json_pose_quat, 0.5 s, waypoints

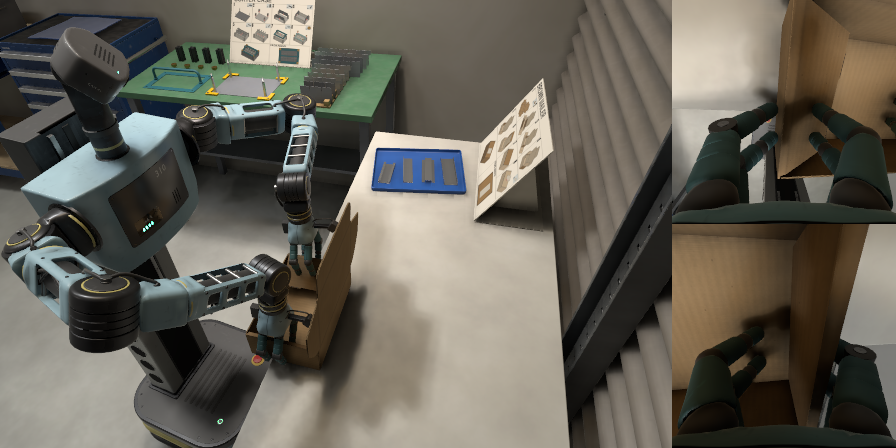R 439 -90 821, 2 -12 -99, 12 -98 12, 40, tips 19 -28 131, 19 28 131, -19 28 131, -19 -29 131. L 408 138 864, 12 -10 -99, 18 -98 12, 34, tips 18 37 131, 19 -14 131, -19 -14 131, -19 37 131. Base. Camera 816 -522 1687, -33 66 -67, 92 40 -6
{"right": {"position": [0.439, -0.090, 0.821], "rotation": [0.061, 0.996, 0.063, 0.006], "gripper": 0.040, "thumb": [0.019, -0.028, 0.131], "index": [0.019, 0.028, 0.131], "middle": [-0.019, 0.028, 0.131], "ring": [-0.019, -0.029, 0.131]}, "left": {"position": [0.408, 0.138, 0.864], "rotation": [0.056, 0.992, 0.095, 0.057], "gripper": 0.034, "thumb": [0.018, 0.037, 0.131], "index": [0.019, -0.014, 0.131], "middle": [-0.019, -0.014, 0.131], "ring": [-0.019, 0.037, 0.131]}, "base": [0.000, 0.000, 0.000]}

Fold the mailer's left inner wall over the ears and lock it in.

{"right": {"position": [0.439, -0.092, 0.815], "rotation": [0.069, 0.996, 0.061, 0.005], "gripper": 0.042, "thumb": [0.020, -0.029, 0.131], "index": [0.019, 0.029, 0.131], "ring": [-0.019, -0.037, 0.133]}, "left": {"position": [0.408, 0.137, 0.835], "rotation": [-0.006, 0.994, 0.092, 0.051], "middle": [-0.019, -0.011, 0.130]}}
